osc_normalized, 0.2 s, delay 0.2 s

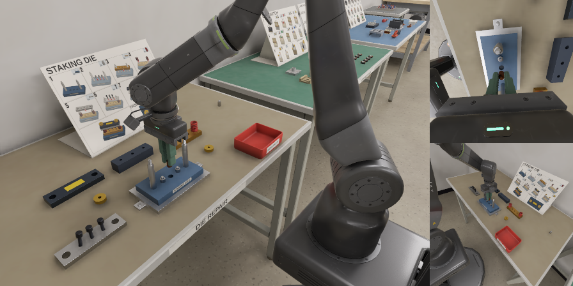R 479 174 89, -1 0 -100, 100 7 -1, 12. Base. Camera -36 546 544, 57 -61 -54, -73 -68 0

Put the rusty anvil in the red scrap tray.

[-0.037, -0.203, 0.166, 0.000, 0.000, 0.000, 1.00, 0.000, 0.000, 0.000]
